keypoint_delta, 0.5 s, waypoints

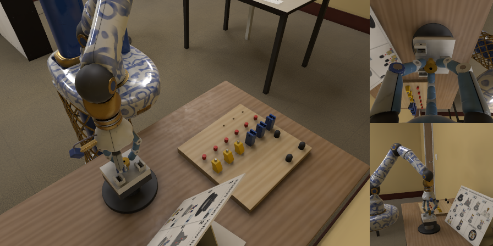R -167 567 430, 3 100 3, -20 -2 98, 26, tips 0 -21 146, 17 9 146, -20 11 146. Base. Camera 704, -1 71 71, 100 2 0

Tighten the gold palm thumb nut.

R504498501543500533444501465t500493501i507505501m495502500 B500500500
